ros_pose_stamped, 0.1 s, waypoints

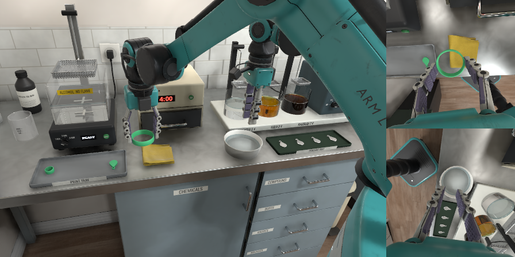R 414 -281 1050, 0 0 -100, 71 -71 0, 31. L 668 -68 996, 9 -5 -100, -59 -81 -1, 68. Camera 216 415 1427, 42 -74 -53, -85 -52 4
right_pose: {position: {x: 0.4139, y: -0.2812, z: 1.0498}, orientation: {x: -0.923, y: -0.384, z: -0.002, w: 0.001}}
right_gripper: {position: 0.0306}
left_pose: {position: {x: 0.6680, y: -0.0685, z: 0.9960}, orientation: {x: 0.950, y: -0.310, z: 0.048, w: 0.011}}
left_gripper: {position: 0.0677}

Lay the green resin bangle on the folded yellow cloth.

right_pose: {position: {x: 0.4149, y: -0.2810, z: 1.0494}, orientation: {x: -0.923, y: -0.384, z: -0.002, w: 0.001}}
left_pose: {position: {x: 0.6383, y: -0.1090, z: 0.9752}, orientation: {x: 0.948, y: -0.313, z: 0.050, w: 0.015}}
left_gripper: {position: 0.0600}
